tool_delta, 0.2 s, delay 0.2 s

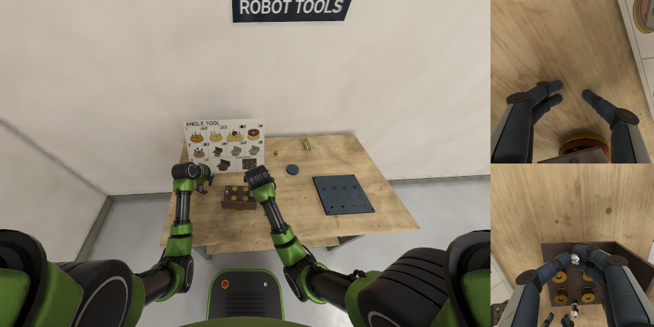R 39 712 380, -1 100 -5, 3 -5 -100, 1, tips 0 -9 144, 12 10 146, -12 7 145. L -201 754 435, 0 100 0, 54 0 84, 28, tips 0 23 146, 12 -22 147, -12 -22 146. Base. Head 0 52. Camera 786, 0 79 62, 100 0 0

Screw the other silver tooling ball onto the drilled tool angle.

R500500503500500500499t500502499i500499499m500500500 L500500500500500500499t500500500i500500500m500500500 B500500500 E500500
